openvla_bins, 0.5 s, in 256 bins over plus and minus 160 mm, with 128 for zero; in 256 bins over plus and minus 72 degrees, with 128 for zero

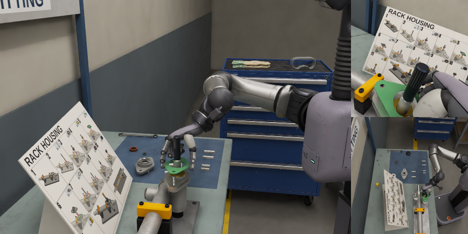R 4 122 943, -9 98 -18, -98 -5 19, 40, tips 13 4 104, 13 75 106, 5 38 53, -8 36 47. Base. Camera 572, -1 -95 -31

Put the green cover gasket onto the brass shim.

128 133 129 132 129 128 81 128 128 128 128 128 128 128 128 128 128 128 128 128 128 128
